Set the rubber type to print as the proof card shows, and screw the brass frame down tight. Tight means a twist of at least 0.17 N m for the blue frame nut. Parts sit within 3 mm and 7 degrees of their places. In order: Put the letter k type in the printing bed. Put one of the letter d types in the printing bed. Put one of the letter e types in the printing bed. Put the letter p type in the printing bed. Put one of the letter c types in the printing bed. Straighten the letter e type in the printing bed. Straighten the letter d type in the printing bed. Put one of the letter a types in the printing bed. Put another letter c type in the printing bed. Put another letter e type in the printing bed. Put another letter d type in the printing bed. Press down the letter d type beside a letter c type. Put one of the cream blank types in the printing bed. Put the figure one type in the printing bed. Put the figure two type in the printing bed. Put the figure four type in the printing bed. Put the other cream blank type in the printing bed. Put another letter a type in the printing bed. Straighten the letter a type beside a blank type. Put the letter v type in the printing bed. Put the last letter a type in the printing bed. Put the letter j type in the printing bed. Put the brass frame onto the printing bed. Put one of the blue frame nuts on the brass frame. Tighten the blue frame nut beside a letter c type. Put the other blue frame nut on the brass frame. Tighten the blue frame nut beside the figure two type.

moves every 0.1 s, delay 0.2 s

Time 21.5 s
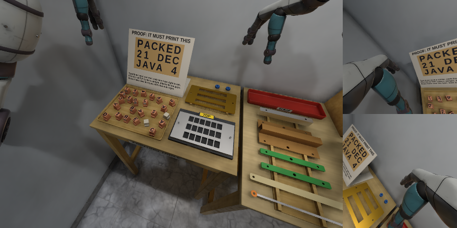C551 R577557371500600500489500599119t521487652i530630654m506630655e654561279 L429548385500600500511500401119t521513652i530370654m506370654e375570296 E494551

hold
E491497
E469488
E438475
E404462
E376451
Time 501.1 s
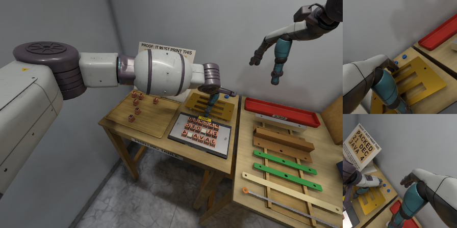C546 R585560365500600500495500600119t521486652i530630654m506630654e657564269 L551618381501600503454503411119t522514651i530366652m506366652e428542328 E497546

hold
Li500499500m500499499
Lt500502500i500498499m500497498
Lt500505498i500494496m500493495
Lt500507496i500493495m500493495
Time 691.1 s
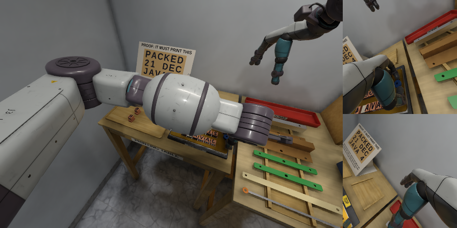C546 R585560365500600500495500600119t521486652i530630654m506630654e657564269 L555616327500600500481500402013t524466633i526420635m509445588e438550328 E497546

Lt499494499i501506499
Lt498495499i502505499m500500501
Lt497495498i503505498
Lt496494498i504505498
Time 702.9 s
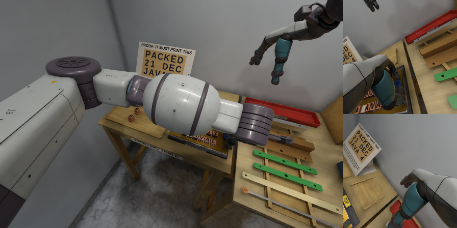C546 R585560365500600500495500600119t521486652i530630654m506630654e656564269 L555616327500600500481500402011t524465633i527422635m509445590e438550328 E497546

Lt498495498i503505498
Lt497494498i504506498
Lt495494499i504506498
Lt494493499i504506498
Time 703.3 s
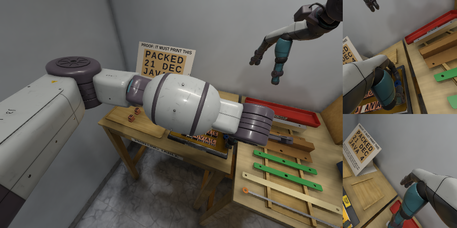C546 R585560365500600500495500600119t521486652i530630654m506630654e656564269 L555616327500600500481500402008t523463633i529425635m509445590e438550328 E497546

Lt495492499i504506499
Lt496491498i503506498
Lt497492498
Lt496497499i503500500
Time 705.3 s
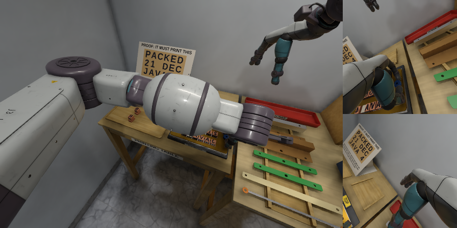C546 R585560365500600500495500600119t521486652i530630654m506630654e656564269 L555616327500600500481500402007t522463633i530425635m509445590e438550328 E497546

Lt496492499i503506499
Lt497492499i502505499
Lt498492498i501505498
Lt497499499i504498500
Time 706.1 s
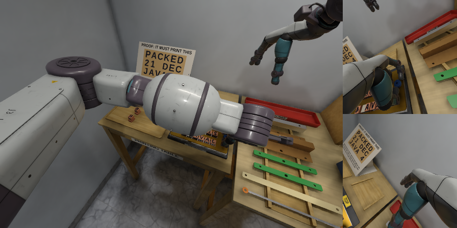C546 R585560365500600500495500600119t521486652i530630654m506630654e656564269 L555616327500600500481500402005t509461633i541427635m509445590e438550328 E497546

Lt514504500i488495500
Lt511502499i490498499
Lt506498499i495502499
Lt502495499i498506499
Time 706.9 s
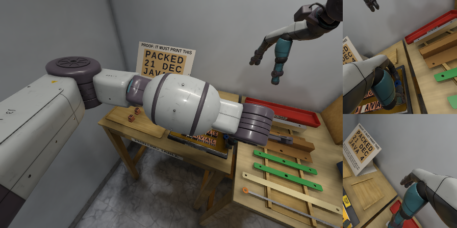C546 R585560365500600500495500600119t521486652i530630654m506630654e656564269 L555616327500600500481500402008t524463633i527425635m509445590e438550328 E497546

Lt496495499i504505498
Lt495494498i505506498
Lt495493498i505506498
Lt495492499i504506499
Lt496492499i503506499
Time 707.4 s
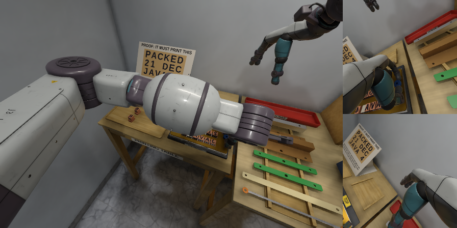C546 R585560365500600500495500600119t521486652i530630654m506630654e656564269 L555615327500600500481500402007t520462633i531426635m509445590e438550328 E497546

Lt497492499
Lt496498499i503499500
Lt496501499i504496500
Lt496502499i503495500
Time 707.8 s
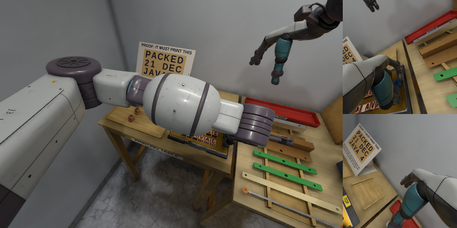C546 R585560365500600500495500600119t521486652i530630654m506630654e657564269 L555615327500600500481500402002t513460633i537431635m509445590e439550328 E497546

Lt501503500i500495501
Lt508503500i494494500
Lt513504500i489494500
Lt513503500i489496500
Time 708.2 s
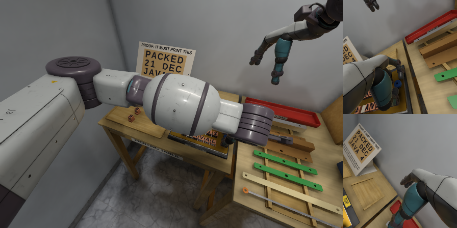C546 R585560365500600500495500600119t521486652i530630654m506630654e656564269 L555616327500600500481500402006t509462633i540426635m509445590e438550328 E497546

Lt508500500i493500500
Lt503497499i497505499
Lt501494499i499508499
Lt499494499i500507499
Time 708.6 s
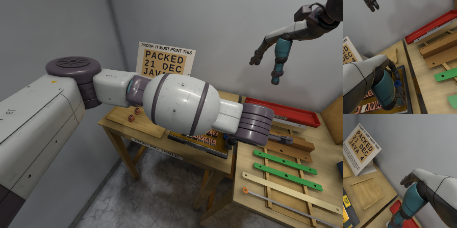C546 R585560365500600500495500600119t521486652i530630654m506630654e656564269 L555616327500600500481500402013t524466633i528420635m509445590e438550328 E497546

Li501505499
Lt498495499i503505498
Lt497495498i504505498
Lt495494498i504506498
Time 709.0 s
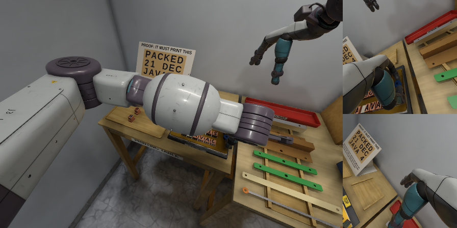C546 R585560365500600500495500600119t521486652i530630654m506630654e656564269 L555616327500600500481500402008t524463633i527425635m509445590e438550328 E497546

Lt494493498i504506498
Lt495493499i504506499
Lt496492499i504506499
Lt497491499i502506499
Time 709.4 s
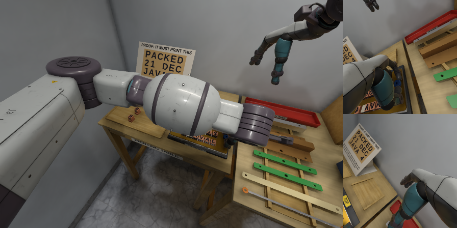C546 R585560365500600500495500600119t521486652i530630654m506630654e656564269 L556616327500600500481500402006t518462633i533427635m509445590e438550328 E497546

Lt496497499i503500500
Lt496499499i504497500
Lt496501499i504495500
Lt498502499i501495500
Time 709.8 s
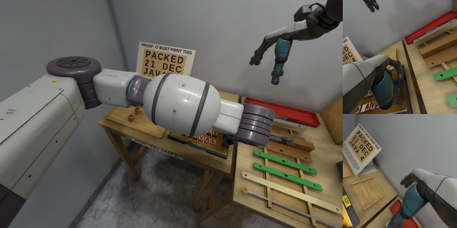C546 R585560365500600500495500600119t521486652i530630654m506630654e656564269 L555615327500600500481500402003t511461633i539430635m509445590e439550328 E497546

Lt505503500i496494500
Lt511504500i490494500
Lt513503500i488495500
Lt510501500i491499500
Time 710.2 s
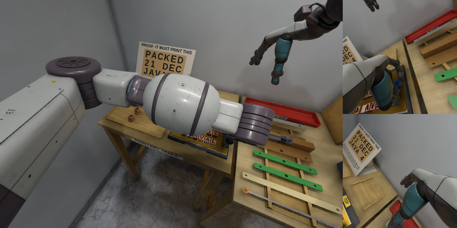C546 R585560365500600500495500600119t521486652i530630654m506630654e657564269 L555616327500600500481500402009t513464633i538423635m509445590e438550328 E497546

Lt505498499i496503499
Lt502495499i499507499
Lt501494499i500508499
Lt499495499i501506499
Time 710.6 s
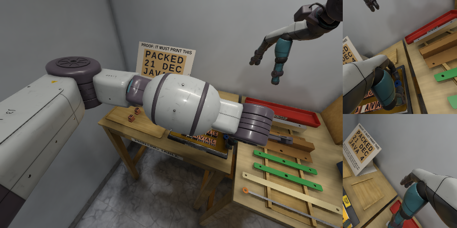C546 R585560365500600500495500600119t521486652i530630654m506630654e656564269 L555616327500600500481500402011t524465632i527422635m509445590e438550328 E497546

Lt498495499
Lt497495498i503505498
Lt496494498i504505498
Lt495494498i505506498
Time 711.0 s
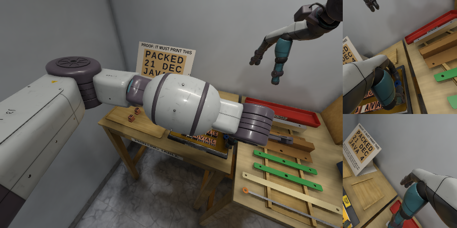C546 R585560365500600500495500600119t521486652i530630654m506630654e656564269 L555616327500600500481500402008t523463633i527425635m509445590e438550328 E497546

Lt495493499i505506499
Lt496492499i504506499
Lt497492499
Lt498492498i501505498
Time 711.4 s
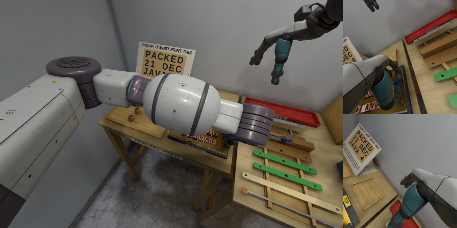C546 R585560365500600500495500600119t521486652i530630654m506630654e656564269 L555616327500600500481500402004t516462633i535429635m509445590e438550328 E497546

L500501502t496498499i503499500
Lt495501500i504496501
Lt497502500i504495501
Lt503503499i499494500
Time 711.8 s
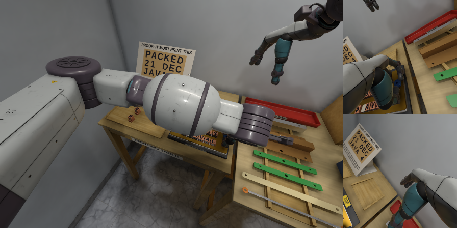C546 R585560365500600500495500600119t521486652i530630654m506630654e656564269 L555616327500600500481500402002t511460633i539430635m509445590e438550328 E497546

Lt509504500i492493500
Lt513504500i488494500
Lt512502500i490497500
Lt507499499i494501499
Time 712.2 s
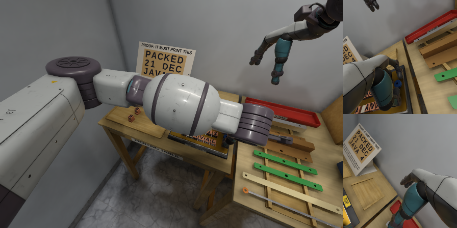C546 R585560365500600500495500600119t521486652i530630654m506630654e657564269 L555616327500600500481500402011t515465633i535422635m509445590e438550328 E497546

Lt503496499i498506499
Lt501494499i500508499
Lt499494499i500507499
Li501505499
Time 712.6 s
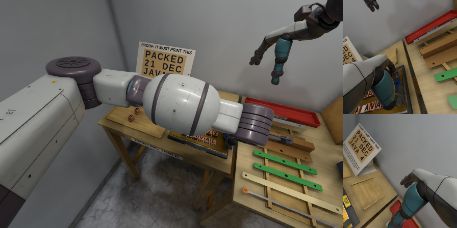C546 R585560365500600500495500600119t521486652i530630654m506630654e656564269 L555616327500600500481500402009t524464632i527424635m509445590e438550328 E497546

Lt498495499i502505499
Lt497495498i504505498
Lt495494498i504505498
Lt495493499i505506498
Lt495492498i504506498
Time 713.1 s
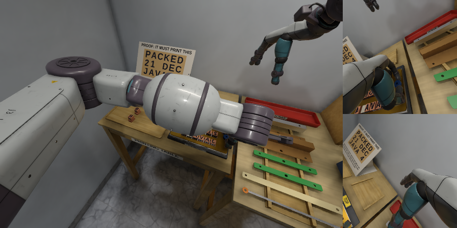C546 R585560365500600500495500600119t521486652i530630654m506630654e656564269 L555616327500600500481500402007t522463633i529425636m509445590e438550328 E497546

Lt496492498i503506498
Lt497492499i502505499
Lt496497500i503500501
Lt496500500i504496501
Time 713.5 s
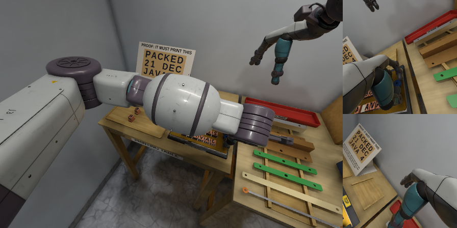C546 R585560365500600500495500600119t521486652i530630654m506630654e656564269 L555616327500600500481500402003t515461633i536430635m509445590e438550328 E497546

Lt496501499i504495500
Lt500502499i501495500
Lt506503499i495494500
Lt512504500i489494500
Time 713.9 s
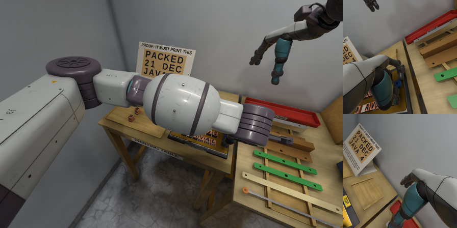C546 R585560365500600500495500600119t521486652i530630654m506630654e657564269 L555616327500600500481500402005t510461633i540427635m509445590e438550328 E497546

Lt513503500i488496500
Lt509501500i492500500
Lt504497499i496504499
Lt501494499i499507499
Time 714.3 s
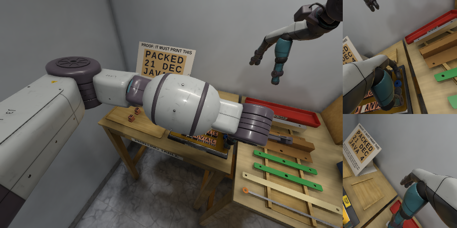C546 R585560365500600500495500600119t521486652i530630654m506630654e657564269 L555616327500600500481500402013t522466633i529420635m509445590e438550328 E497546

Lt501494499i500507499
Lt499495499i501506499
Lt498495499i502505498
Lt497495499i504505498
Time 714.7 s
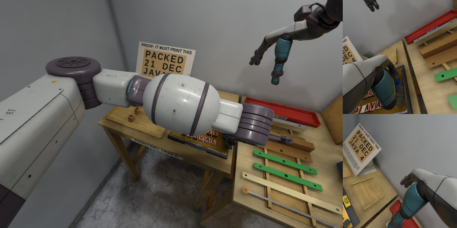C546 R585560365500600500495500600119t521486652i530630654m506630654e656564269 L555616327500600500481500402008t524464633i526424635m509445590e438550328 E497546

Lt496494498i505506498
Lt495493498i505506498
Lt495493498i504506498
Lt495492499i503506499
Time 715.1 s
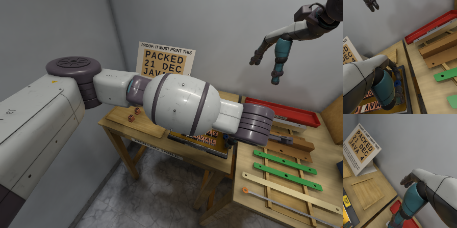C546 R585560365500600500495500600119t521486652i530630654m506630654e656564269 L556616327500600500481500402006t520463633i532427635m509445590e438550328 E497546

Lt496491499i502505499
Li501504499
Lt496499499i503498500
Lt495501499i504495501
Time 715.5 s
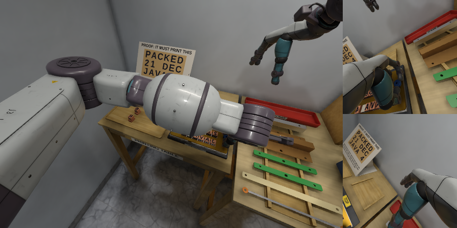C546 R585560365500600500495500600119t521486652i530630654m506630654e656564269 L556615327500600500481500402001t513460634i537431635m509445590e439550328 E497546

Lt497502499i503494500
Lt504503499i498494500
Lt511504500i492494500
Lt514504500i488495500
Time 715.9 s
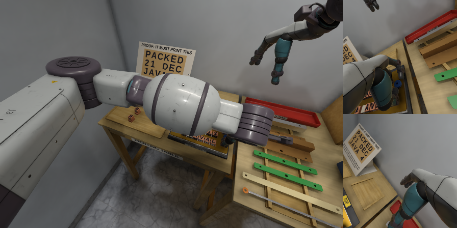C546 R585560365500600500495500600119t521486652i530630654m506630654e657564269 L555616327500600500481500402007t510462633i540425635m509445590e438550328 E497546

Lt511501500i490498500
Lt506499500i495502500
Lt502496499i498506499
Lt501494499i500507499
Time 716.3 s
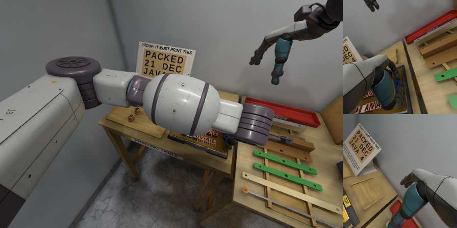C546 R585560365500600500495500600119t521486652i530630654m506630654e656564269 L555616327500600500481500402013t524466633i528421635m509445590e438550328 E497546

Lt499494499i500506499
Li502505499
Lt497495498i503505498
Lt496494498i504506498
Lt495493498i504506498
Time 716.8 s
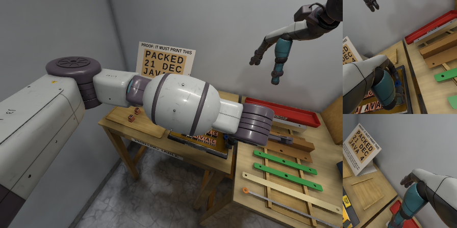C546 R585560365500600500495500600119t521486652i530630654m506630654e656564269 L555616327500600500481500402009t524464633i527424636m509445590e438550328 E497546

Lt495492498i504506498
Lt496492498i504506498
Lt497491498i503506498
Lt498492499
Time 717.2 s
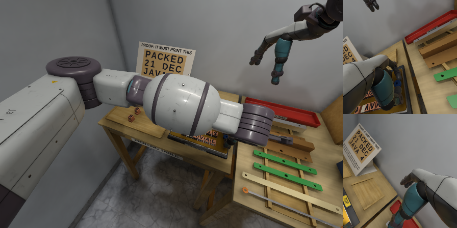C546 R585560365500600500495500600119t521486652i530630654m506630654e656564269 L555616327500600500481500402006t517462633i533427635m509445590e438550328 E497546

Lt497498500i503499501
Lt496501500i504496501
Lt496502500i504495501
Lt501502499i500495500
